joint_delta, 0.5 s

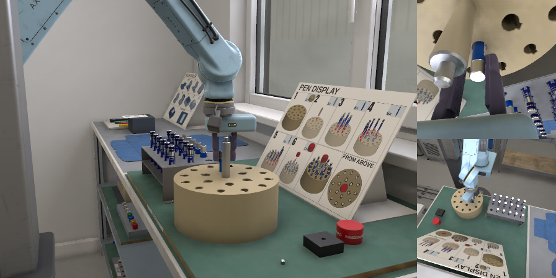R joints 74 32 -8 108 -4 47 -85, 142 -481 144, 1 0 -100, 25 97 0, 24. Torso joints 524. Camera -627 -163 350, 92 -35 -20, -36 -93 0

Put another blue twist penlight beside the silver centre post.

R495483495495490525502500
